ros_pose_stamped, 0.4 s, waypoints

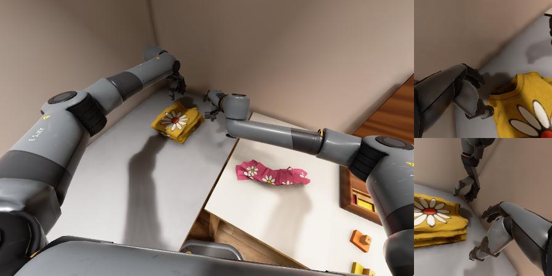R 654 51 917, 30 23 -93, 87 35 36, 82, tips 17 -1 124, 28 97 125, 6 98 125, -17 96 121. L 767 228 900, -12 10 -99, -93 34 15, 56, tips 17 -11 123, 27 -83 124, 6 -83 125, -16 -83 121. Base. Camera 126 8 1371, 62 7 -78, 11 -99 0
right_pose: {position: {x: 0.6539, y: 0.0512, z: 0.9174}, orientation: {x: 0.543, y: 0.818, z: 0.181, w: 0.062}}
right_gripper: {position: 0.0822}
right_thumb: {thumb_x: 0.0169, thumb_y: -0.0013, thumb_z: 0.1238}
right_index: {index_x: 0.0281, index_y: 0.0966, index_z: 0.1246}
right_middle: {middle_x: 0.0056, middle_y: 0.0980, middle_z: 0.1246}
right_ring: {ring_x: -0.0170, ring_y: 0.0961, ring_z: 0.1212}
left_pose: {position: {x: 0.7671, y: 0.2277, z: 0.8997}, orientation: {x: 0.569, y: -0.819, z: -0.076, w: 0.024}}
left_gripper: {position: 0.0559}
left_thumb: {thumb_x: 0.0166, thumb_y: -0.0107, thumb_z: 0.1235}
left_index: {index_x: 0.0268, index_y: -0.0828, index_z: 0.1244}
left_middle: {middle_x: 0.0056, middle_y: -0.0834, middle_z: 0.1246}
left_ring: {ring_x: -0.0158, ring_y: -0.0831, ring_z: 0.1208}
base: {forward: 0.0000, left: 0.0000, turn_left: 0.000}

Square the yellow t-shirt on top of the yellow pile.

right_pose: {position: {x: 0.6650, y: 0.0604, z: 0.9074}, orientation: {x: 0.472, y: 0.849, z: 0.223, w: 0.079}}
right_gripper: {position: 0.0714}
right_thumb: {thumb_x: 0.0169, thumb_y: 0.0026, thumb_z: 0.1236}
right_index: {index_x: 0.0280, index_y: 0.0910, index_z: 0.1249}
right_middle: {middle_x: 0.0056, middle_y: 0.0901, middle_z: 0.1246}
right_ring: {ring_x: -0.0168, ring_y: 0.0900, ring_z: 0.1212}
left_pose: {position: {x: 0.7671, y: 0.2277, z: 0.8917}, orientation: {x: 0.568, y: -0.817, z: -0.097, w: 0.022}}
left_gripper: {position: 0.0576}
left_thumb: {thumb_x: 0.0166, thumb_y: -0.0098, thumb_z: 0.1235}
left_index: {index_x: 0.0266, index_y: -0.0824, index_z: 0.1244}
left_middle: {middle_x: 0.0056, middle_y: -0.0837, middle_z: 0.1247}
left_ring: {ring_x: -0.0158, ring_y: -0.0837, ring_z: 0.1208}
